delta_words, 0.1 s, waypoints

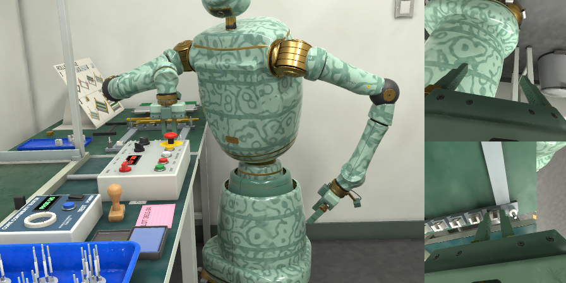R -156 368 1459, 0 100 0, 100 0 -6, 19. L 334 680 1513, -59 77 24, -37 1 -93, 110. Base. Camera 1165, -1 25 97, 100 4 0

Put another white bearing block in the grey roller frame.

R down 2 tipaway 0 open 8 L near 1 B500500500
